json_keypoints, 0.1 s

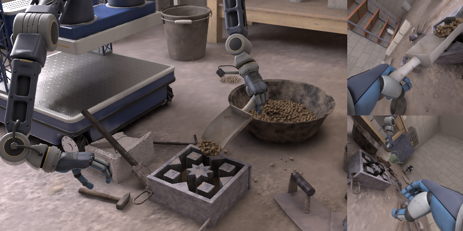R 648 -506 199, 36 31 -88, 67 58 47, 40, tips 12 13 104, 18 66 105, 3 66 105, -10 67 102. L 813 48 207, 18 4 -98, -80 59 -12, 0, tips 14 -40 100, 14 -53 105, 6 -29 64, -7 -26 56. Camera 1356 -1100 830, -54 71 -45, 80 59 -4
{"right": {"points": [605.8, -543.5, 304.4, 628.6, -523.5, 184.5, 668.4, -488.9, 212.7], "thumb": [12.0, 13.3, 104.5], "index": [17.6, 65.6, 105.0], "middle": [3.4, 65.9, 104.9], "ring": [-10.5, 66.5, 102.4]}, "left": {"points": [791.5, 42.8, 325.3, 804.8, 53.8, 206.2, 820.7, 41.9, 208.5], "thumb": [13.9, -40.1, 99.7], "index": [14.3, -53.2, 104.7], "middle": [5.5, -29.0, 63.7], "ring": [-7.4, -25.9, 56.4]}}

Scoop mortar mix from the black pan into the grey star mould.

{"right": {"points": [605.8, -543.5, 304.5, 628.5, -523.6, 184.5, 668.4, -489.0, 212.8], "thumb": [12.1, 13.8, 104.1], "index": [17.6, 65.7, 105.0], "middle": [3.4, 66.1, 104.9], "ring": [-10.5, 66.4, 102.4]}, "left": {"points": [791.8, 43.9, 326.6, 804.6, 53.3, 207.2, 820.5, 41.4, 209.7], "thumb": [12.9, -34.1, 102.7], "index": [13.3, -57.0, 105.5], "middle": [5.5, -33.0, 58.7], "ring": [-8.4, -30.9, 51.4]}}
